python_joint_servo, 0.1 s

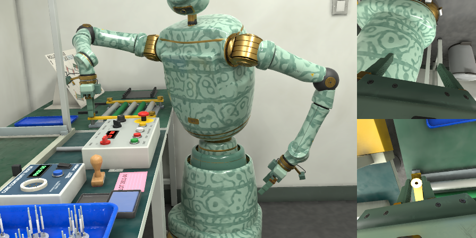R joints 131 52 -122 118 122 -86 129, 486 -250 819, 0 0 -100, -70 -72 0, 26. L joints -48 43 -19 96 141 -21 30, 28 258 485, 23 -59 -78, 93 37 -1, 110. Torso joints 167. Base. Camera 1315 1020 1165, -70 -67 -25, -68 73 -4
right.servo_j([2.285, 0.914, -2.135, 2.054, 2.127, -1.494, 2.254])
right.gripper.move(0.026)
left.servo_j([-0.845, 0.757, -0.328, 1.675, 2.464, -0.372, 0.528])
left.gripper.move(0.110)
torso.move(0.167)
base.move(0.000, 0.000, 0.000)

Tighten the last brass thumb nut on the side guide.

right.servo_j([2.284, 0.916, -2.135, 2.051, 2.126, -1.486, 2.265])
right.gripper.move(0.015)
left.servo_j([-0.844, 0.758, -0.329, 1.676, 2.464, -0.371, 0.529])
